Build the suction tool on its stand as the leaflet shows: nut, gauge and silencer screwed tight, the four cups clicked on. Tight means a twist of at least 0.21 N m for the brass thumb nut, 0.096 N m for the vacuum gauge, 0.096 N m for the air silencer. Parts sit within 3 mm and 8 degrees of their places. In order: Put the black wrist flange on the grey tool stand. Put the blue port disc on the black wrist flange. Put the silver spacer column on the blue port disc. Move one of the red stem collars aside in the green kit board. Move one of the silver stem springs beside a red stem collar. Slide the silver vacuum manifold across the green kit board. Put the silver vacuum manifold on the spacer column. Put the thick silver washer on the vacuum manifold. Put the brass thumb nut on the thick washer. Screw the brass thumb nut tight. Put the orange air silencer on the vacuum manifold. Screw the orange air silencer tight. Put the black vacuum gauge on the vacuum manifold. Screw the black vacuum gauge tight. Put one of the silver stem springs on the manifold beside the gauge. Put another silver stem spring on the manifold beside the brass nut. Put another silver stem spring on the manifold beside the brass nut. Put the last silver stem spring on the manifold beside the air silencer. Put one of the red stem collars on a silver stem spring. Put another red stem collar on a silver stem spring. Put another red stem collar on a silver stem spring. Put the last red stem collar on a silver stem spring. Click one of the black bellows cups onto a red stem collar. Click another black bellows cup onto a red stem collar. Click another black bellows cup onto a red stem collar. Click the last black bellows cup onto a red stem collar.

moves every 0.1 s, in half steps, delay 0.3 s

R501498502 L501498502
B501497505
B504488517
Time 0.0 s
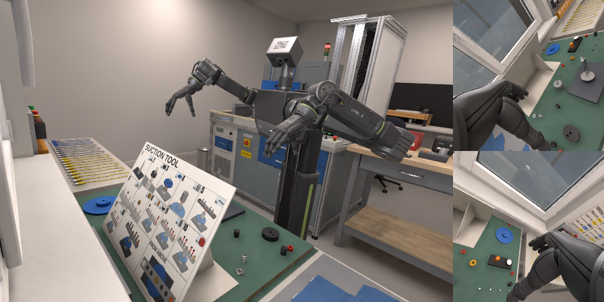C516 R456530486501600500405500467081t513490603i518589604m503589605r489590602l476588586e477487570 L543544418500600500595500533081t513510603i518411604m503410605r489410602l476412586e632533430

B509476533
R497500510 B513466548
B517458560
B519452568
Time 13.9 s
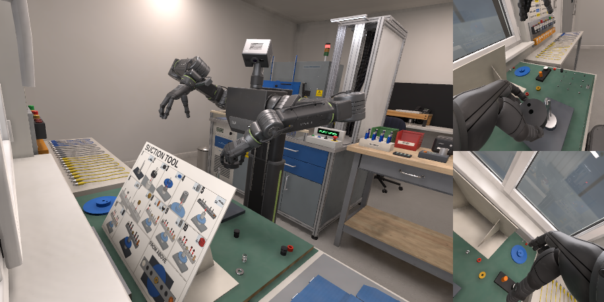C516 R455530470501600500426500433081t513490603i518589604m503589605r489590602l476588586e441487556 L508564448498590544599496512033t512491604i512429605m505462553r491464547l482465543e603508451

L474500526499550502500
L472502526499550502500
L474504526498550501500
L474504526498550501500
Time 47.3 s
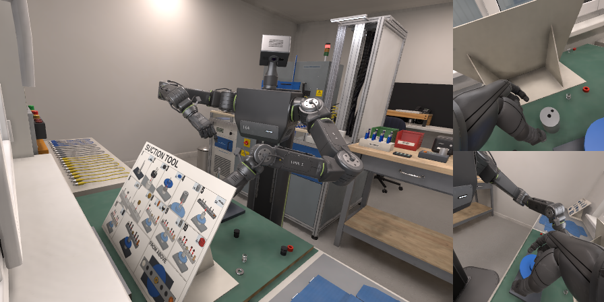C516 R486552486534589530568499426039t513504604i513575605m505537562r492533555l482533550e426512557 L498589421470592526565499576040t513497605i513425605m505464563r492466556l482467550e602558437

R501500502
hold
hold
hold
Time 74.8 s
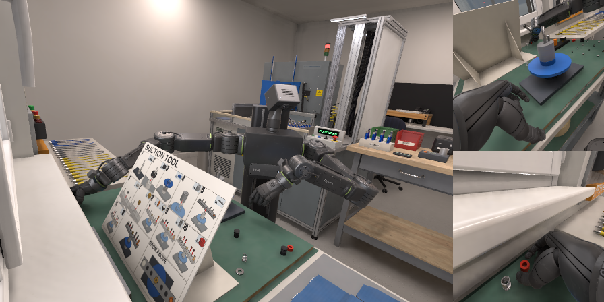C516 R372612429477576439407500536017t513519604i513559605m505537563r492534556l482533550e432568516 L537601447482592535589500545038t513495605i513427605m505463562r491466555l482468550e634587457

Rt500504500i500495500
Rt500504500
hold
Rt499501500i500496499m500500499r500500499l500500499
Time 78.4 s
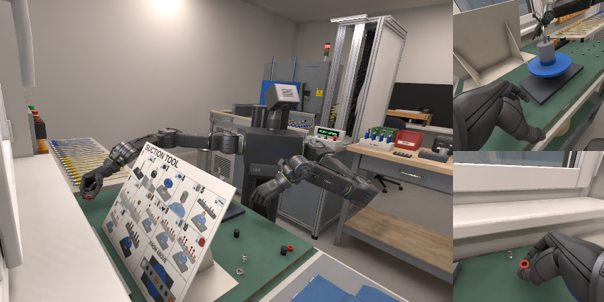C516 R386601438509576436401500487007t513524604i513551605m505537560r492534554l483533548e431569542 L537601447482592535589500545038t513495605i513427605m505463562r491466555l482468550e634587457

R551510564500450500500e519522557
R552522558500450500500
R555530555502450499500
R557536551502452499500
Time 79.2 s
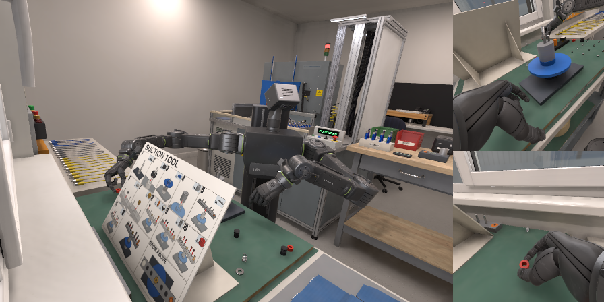C516 R403604459542576450424499434007t513525604i513551605m505537560r492534554l483533548e437576563 L537601447482592535589500545038t513495605i513427605m505463562r491466555l482468550e634587457

hold
hold
hold
R502506501
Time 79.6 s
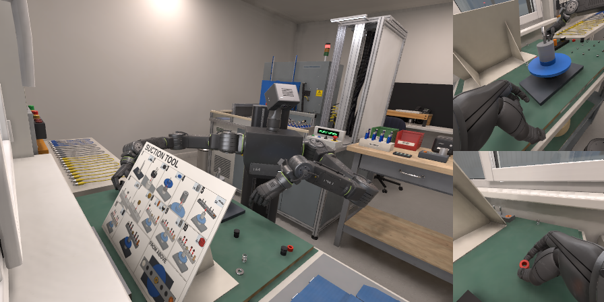C516 R408607463548576457434500425007t513525604i513551605m505537560r492534554l483533548e438578566 L537601447482592535589500545038t513495605i513427605m505463562r491466555l482468550e634587457

R502514501
R500518500
R500516500
R502512501
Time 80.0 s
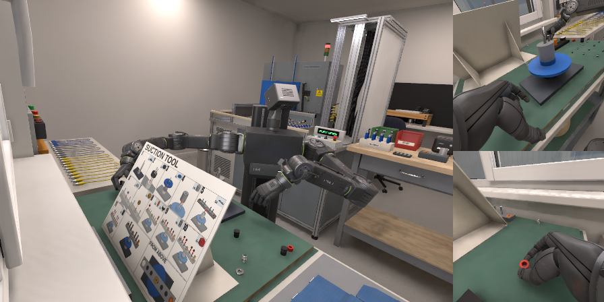C516 R408608464550576458435500424007t513525604i513551605m505537560r492534554l483533548e438578565 L537601447482592535589500545038t513495605i513427605m505463562r491466555l482468550e634587457

R502508501
hold
hold
hold
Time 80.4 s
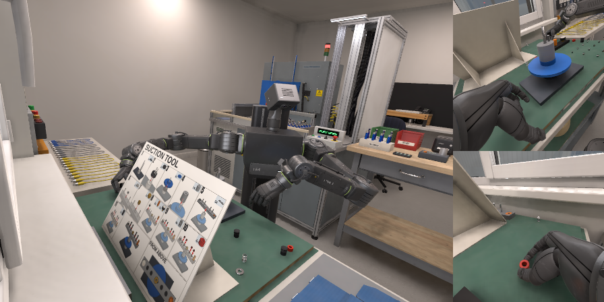C516 R408611463550576458435500424007t513525604i513551605m505537560r492534554l483533548e438578565 L537601447482592535589500545038t513495605i513427605m505463562r491466555l482468550e634587457

R501498502
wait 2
Rt500501500i500499500
Rt501500500i500499500
Rt500499500i500501500
Rt500498500i500502500
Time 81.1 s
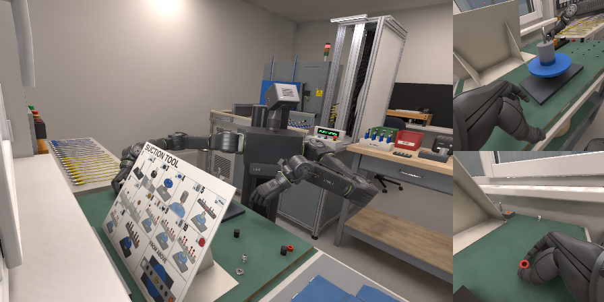C516 R408612463550576458435500424007t513525604i513551605m505537560r492534554l483533548e438579565 L537601447482592535589500545038t513495605i513427605m505463562r491466555l482468550e634587457

Rt500498500i500503500
Rt500497500i500504500
Rt500498500i500504500m500500501r500500501l500500501
Ri500504500
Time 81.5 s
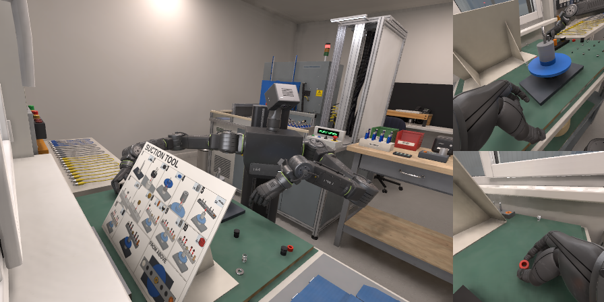C516 R408612463550576458435500424009t513523605i513553605m505537560r492534554l483533548e438579565 L537601447482592535589500545038t513495605i513427605m505463562r491466555l482468550e634587457

hold
Rm500500501r500500501l500500501
hold
Rm500500501
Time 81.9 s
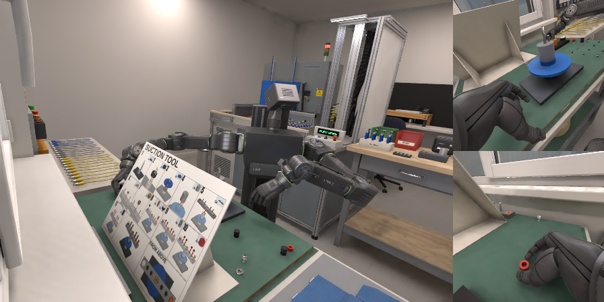C516 R408612463550576458435500424014t513521605i513557605m505537561r492534554l482533549e438579565 L537601447482592535589500545038t513495605i513427605m505463562r491466555l482468550e634587457

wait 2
R496484507
R490468512
R488456515
R488450513
R491442510
R496436507
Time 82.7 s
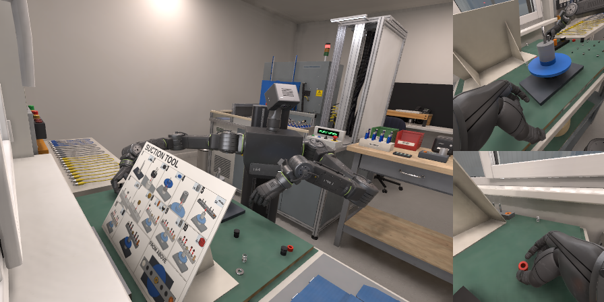C516 R407610464550576458435501424015t513521605i513558605m505537562r492534555l482533550e438578565 L537601447482592535589500545038t513495605i513427605m505463562r491466555l482468550e634587457

R499450504
R501470502
hold
hold
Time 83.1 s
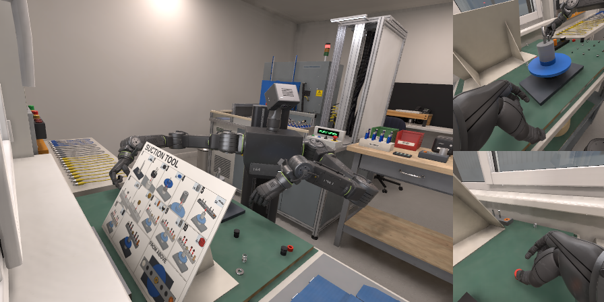C516 R405601466550576458435500424015t513521605i513558605m505537562r492534555l482533550e438577565 L537601447482592535589500545038t513495605i513427605m505463562r491466555l482468550e634587457

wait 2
Rt499497501i500504501m500500504
Rt499487502i500514502m499502518
Rt500477501i503522501m498520536
Rt500474498i506524498m499544538
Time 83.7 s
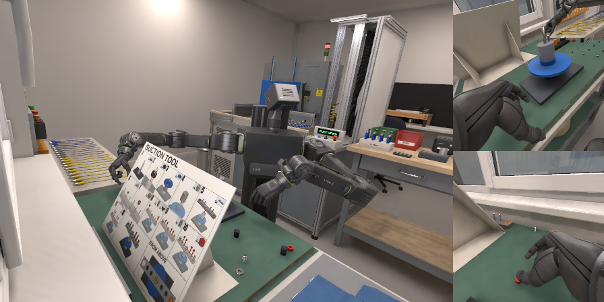C516 R405598466550576458435500424015t513521605i513558605m505537562r492534555l482533550e438576565 L537601447482592535589500545038t513495605i513427605m505463562r491466555l482468550e634587457

Rt500481497i505517497m501549524
Ri504509497m502532507
Rm501516500
hold
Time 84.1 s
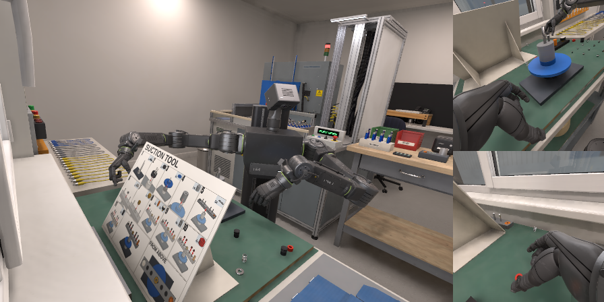C516 R405598466550576458435500424055t513500606i516580607m504554598r492534555l482533550e438576565 L537601447482592535589500545038t513495605i513427605m505463562r491466555l482468550e634587457

hold
R493498488501516502500t500508501i501497500m500494500e497498495
R485498473501532502500t500514501i501492500m500489500
R476498458499544502500t500515501i500491500m500489500
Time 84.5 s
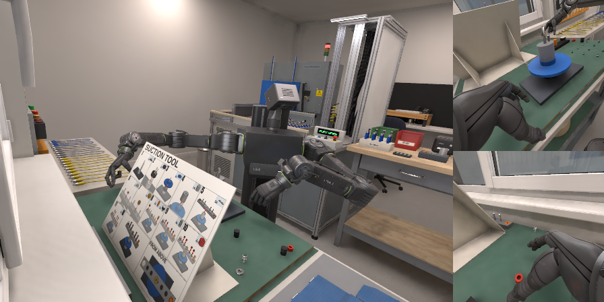C516 R405598466550576458435500424081t512490603i519586605m505588606r492534555l482533550e438576565 L537601447482592535589500545038t513495605i513427605m505463562r491466555l482468550e634587457

R472498453498548499500t500512500i500494499m500489500
R470498450498548499500t500512500i500493499m500488500
R471500448498550501500t500513500i500491500m500488500
R473502449499550502500t500512500i500490500m500488500
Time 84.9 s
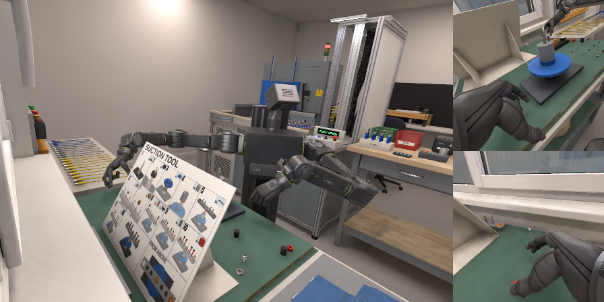C516 R403598462543577452425501434064t512502605i520577606m505580606r492534555l482533550e437575564 L537601447482592535589500545038t513495605i513427605m505463562r491466555l482468550e634587457

R475502449499550502500t500509500i500489500m500488500
R475500449499550502500t500503500i500489500m500494500
R472498451499552502500t500503500i500494500m500495500
R470498450499552502500t500501499i500498499m500498499
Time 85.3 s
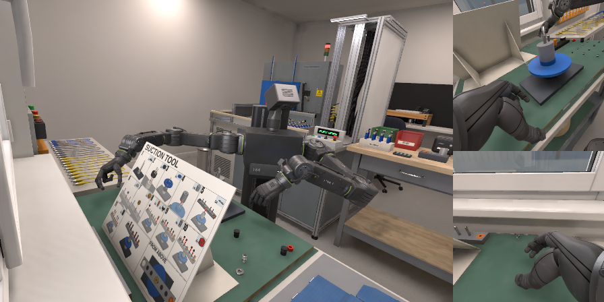C516 R397598453529576442410501456038t512516605i520568606m505566606r492534555l482533550e435571559 L537601447482592535589500545038t513495605i513427605m505463562r491466555l482468550e634587457

R470498450499552502500t500502499i500499499m500497499r500500499l500500499
R470498450499552502500i500498500r499500500l501500500
R473498449499552502500t500501500i500497500r500500499l500500499
R473498449499552502500i500498500
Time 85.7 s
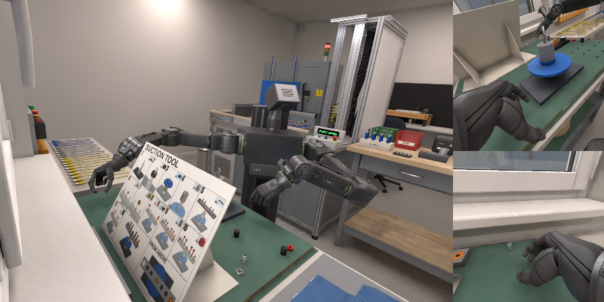C516 R392599445512577437402501483024t512521605i520558606m505558605r492534555l482533550e432569549 L537601447482592535589500545038t513495605i513427605m505463562r491466555l482468550e634587457

R473498447499550502500r500500499l500500499
R476500452499546502500i500501500m500501500r500500501l500500501
R480504459499538502500
R488512470499526502500
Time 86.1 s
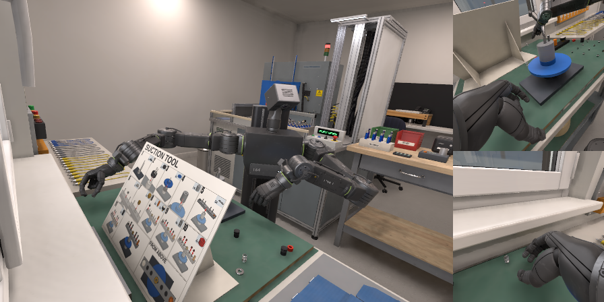C516 R386599436493577436401501511021t512522604i520556605m505556605r492534555l482533549e430568536 L537601447482592535589500545038t513495605i513427605m505463562r491466555l482468550e634587457

R491516479
R496514491
R499508496500504500500
R502500501500502500500
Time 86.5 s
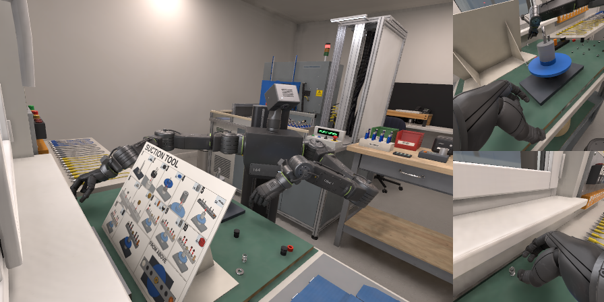C516 R382600429479576439405500533022t512522604i520557605m505557605r492534555l482533550e431567522 L537601447482592535589500545038t513495605i513427605m505463562r491466555l482468550e634587457

hold
hold
R498512491
R495526480
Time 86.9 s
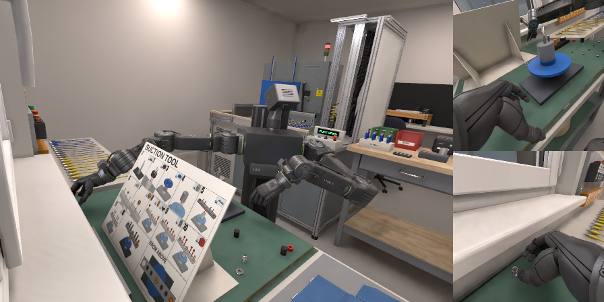C516 R381602428477576439406500535022t512522604i520557605m505557605r492534555l482533550e432568519 L537601447482592535589500545038t513495605i513427605m505463562r491466555l482468550e634587457

R493536473
R493536473
R497528482
R500520492e505500483
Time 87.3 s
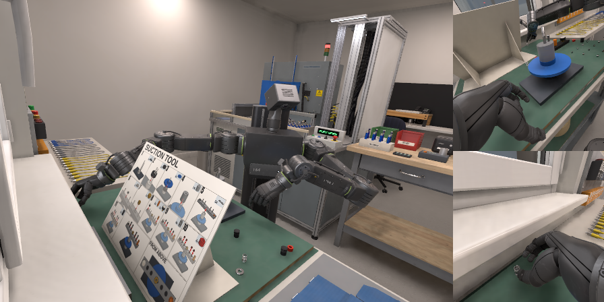C516 R381605426477576440407500536022t512522604i520557605m505557605r492534555l482533550e432568517 L537601448482592535589500545038t513495605i513427605m505463562r491466555l482468550e634587457

R502514499e501498488
R502510501
R502508501
hold
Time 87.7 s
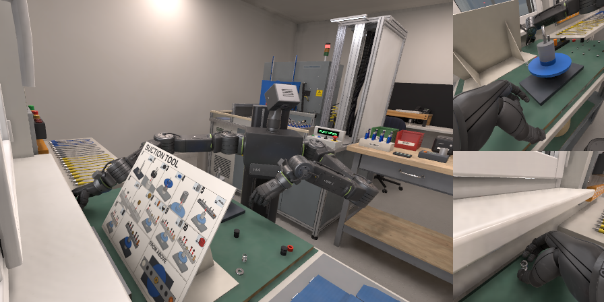C516 R380610422477576440407500535022t512522604i520557605m505557605r492534555l482533550e433569513 L537601447482592535589500545038t513495605i513427605m505463562r491466555l482468550e634587457

Rm500500501
hold
hold
R504500501t500504500i500496500m500496500
hold
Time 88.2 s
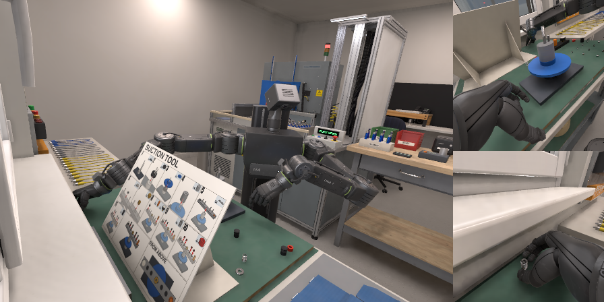C516 R380611422477576440407500536022t512522604i520557605m505556605r492534555l482533550e434569512 L537601448482592535589500545038t513495605i513427605m505463562r491466555l482468550e634587457

R503500503i500496500m500496500
Rt500503500i500495500m500495500
Rt500503500i500495500
Ri500495500m499494500
Rt500503500i500496500m499494499
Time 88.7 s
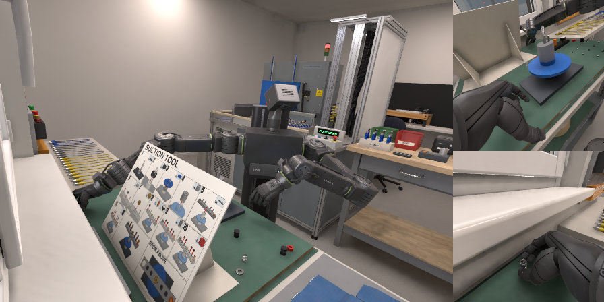C516 R380611423477576440407500536016t513526604i520553605m506556605r492534555l482533550e433569512 L537601448482592535589500545038t513495605i513427605m505463562r491466555l482468550e634587457

Rt500499500i500500499m499493499
Rt500501500i500498500m499497499
Rt501504499i499497499r500500499l500500499
Rr500500498l500500498
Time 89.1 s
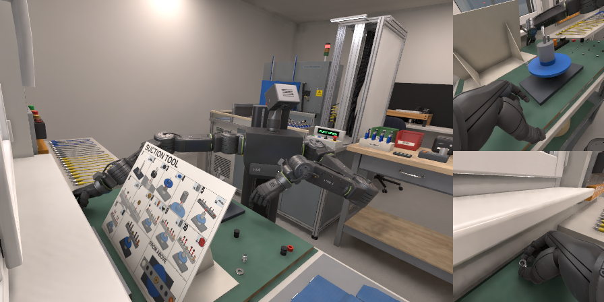C516 R380611423477576440407500536011t512527604i520549606m506554606r492534555l482533550e433569513 L537601448482592535589500545038t513495605i513427605m505463562r491466555l482468550e634587457

Rm500498499
Ri500497499m500497499r500500498l501500498
hold
Rr500501498
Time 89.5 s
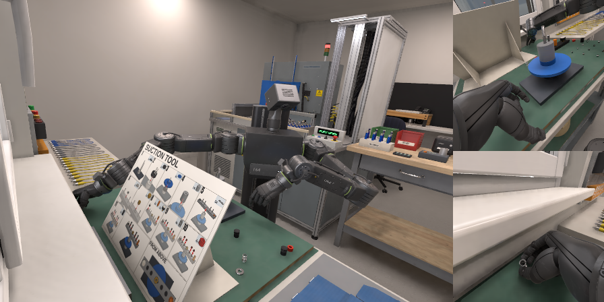C516 R380611423477576440407500536010t512528604i520549606m506553606r492534554l482533549e433569512 L537601447482592535589500545038t513495605i513427605m505463562r491466555l482468550e634587457

hold
R502496501
R502488501
R505480504
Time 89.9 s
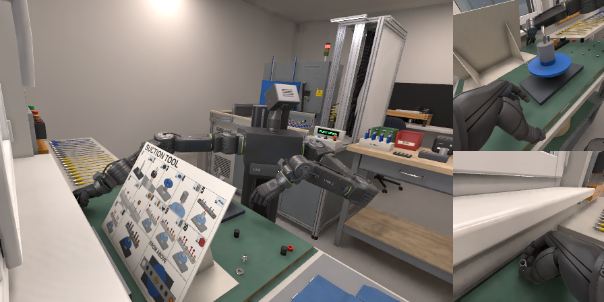C516 R380611423477576440407500536010t513528604i521549606m506552605r492534552l482533547e433569512 L537601448482592535589500545038t513495605i513427605m505463562r491466555l482468550e634587457

R507474512
R509470519
R510468524
R509472519
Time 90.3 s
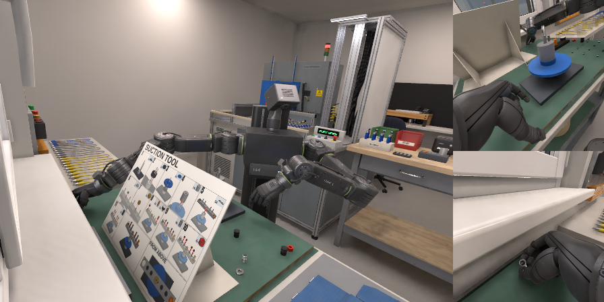C516 R380609423477576440407500536009t512528604i521549606m506550605r492534552l482533547e433569513 L537601447482592535589500545038t513495605i513427605m505463562r491466555l482468550e634587457

R506482514
hold
hold
hold
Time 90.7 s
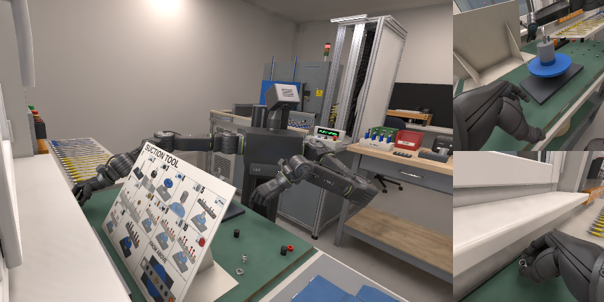C516 R381605426477576439407500536009t512528604i521549606m506550605r492534552l482533547e432568517 L537601447482592535589500545038t513495605i513427605m505463562r491466555l482468550e634587457

R509498505498484499500
R516498509497468497500
R523498515495456496500
R524498517495452496500
R528496518495450496500
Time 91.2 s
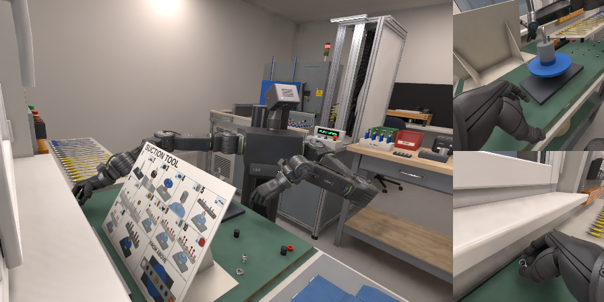C516 R382604426478576439406500534009t512528604i521549606m506550605r492534552l482533547e432568518 L537601447482592535589500545038t513495605i513427605m505463562r491466555l482468550e634587457

R528496518495448496500
R530494521495448496500
R530494525495448496500
R532494527495448496500
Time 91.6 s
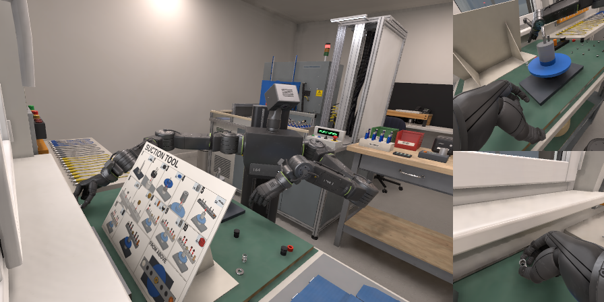C516 R386605428496575434400503510008t512528604i521549606m506550605r492534552l482533547e431568528 L537601448482592535589500545038t513495605i513427605m505463562r491466555l482468550e634587457

R535496530495448495500
R535496532495448495500
R536494537495448496500e506508539
R535494539493448496500e507512535
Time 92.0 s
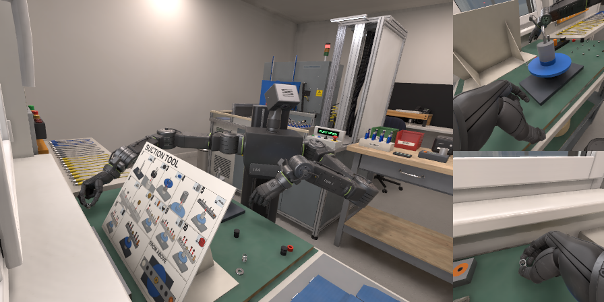C516 R391604431516573434402505481008t512528604i521549606m506550605r492534552l482533547e430568537 L537601447482592535589500545038t513495605i513427605m505463562r491466555l482468550e634587457

R537494539493448496500
R539496538495448496500
R542498536495448496500
R546500537497448495500
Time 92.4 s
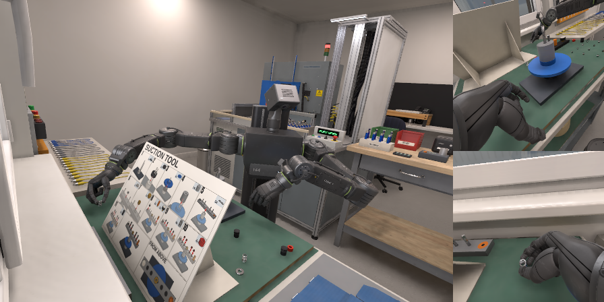C516 R397604437536571440412506454008t512528604i521549606m506550605r492534552l482533547e431569544 L537601447482592535589500545038t513495605i513427605m505463562r491466555l482468550e634587456

R548500536497448495500
R552504537497448495500
R554506538497448495500
R554508538499448496500
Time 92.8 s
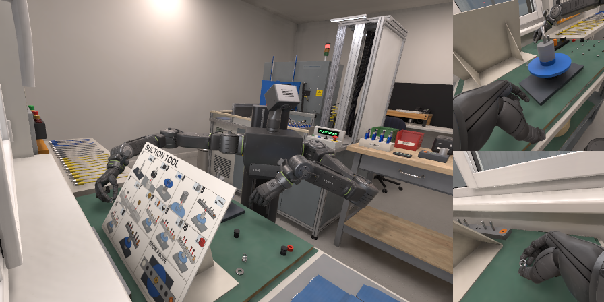C516 R403604442551569450426506433008t512528604i521549606m506550605r492534552l482533547e432571548 L537601447482592535589500545038t513495605i513427605m505463562r491466555l482468550e634587457

R550506537499452496500
R536502527499464498500
R520500516
hold
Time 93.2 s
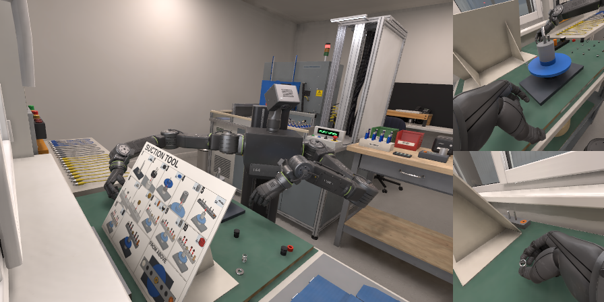C516 R411605448565568465448507415008t512528604i521549606m506550605r492534552l482533547e432572549 L537601447482592535589500545038t513495605i513427605m505463562r491466555l482468550e634587457

hold
hold
hold
R502506501
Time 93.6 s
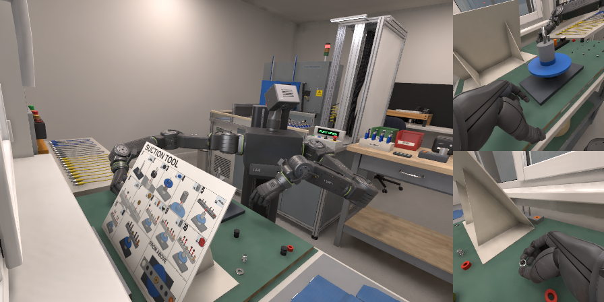C516 R417606452571567478465507407008t512528604i521549606m506550605r492534552l482533547e432572548 L537601447482592535589500545038t513495605i513427605m505463562r491466555l482468550e634587457

R502514501
R502518501502500501500
R503516503
R504512501
R504508501t502504499i499496499
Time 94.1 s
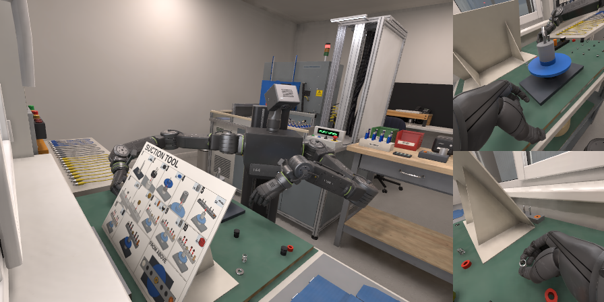C516 R417607452572566478465507407008t512528604i521549606m506550605r492534552l482533547e432572548 L537601447482592535589500545038t513495605i513427605m505463562r491466555l482468550e634587457

R502504501
hold
hold
hold
